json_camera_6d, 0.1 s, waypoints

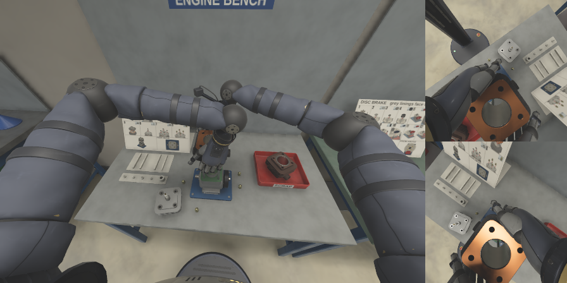R -20 13 566, -27 96 9, -13 -13 98, 0, tips 64 96 80, 24 80 105, 5 84 111, -13 78 105, -32 68 91. L -24 39 539, -17 -2 98, 24 -97 2, 0, tips 65 -95 80, 23 -80 105, 4 -84 111, -13 -78 105, -31 -69 91. Base. Head 5 46. Camera 702, 0 -70 -72
{"right": {"position": [-0.020, 0.013, 0.566], "rotation": [-0.954, -0.253, -0.161, -0.130, -0.132, 0.983], "gripper": 0.000, "thumb": [0.064, 0.096, 0.080], "index": [0.024, 0.080, 0.105], "middle": [0.005, 0.084, 0.111], "ring": [-0.013, 0.078, 0.105], "little": [-0.032, 0.068, 0.091]}, "left": {"position": [-0.024, 0.039, 0.539], "rotation": [-0.955, -0.243, -0.171, 0.243, -0.970, 0.024], "gripper": 0.000, "thumb": [0.065, -0.095, 0.080], "index": [0.023, -0.080, 0.105], "middle": [0.004, -0.084, 0.111], "ring": [-0.013, -0.078, 0.105], "little": [-0.031, -0.069, 0.091]}, "base": [0.000, 0.000, 0.000], "head": [0.083, 0.798]}

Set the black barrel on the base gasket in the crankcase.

{"right": {"position": [-0.020, 0.038, 0.584], "rotation": [-0.957, -0.244, -0.158, -0.123, -0.153, 0.981], "gripper": 0.000, "thumb": [0.063, 0.096, 0.080], "index": [0.023, 0.075, 0.103], "middle": [0.005, 0.084, 0.111], "ring": [-0.013, 0.077, 0.106], "little": [-0.031, 0.063, 0.089]}, "left": {"position": [-0.024, 0.060, 0.561], "rotation": [-0.958, -0.231, -0.168, 0.230, -0.973, 0.029], "gripper": 0.000, "thumb": [0.065, -0.095, 0.080], "index": [0.022, -0.073, 0.102], "middle": [0.004, -0.084, 0.111], "ring": [-0.013, -0.075, 0.106], "little": [-0.031, -0.064, 0.089]}, "base": [0.000, 0.000, 0.001], "head": [0.083, 0.789]}
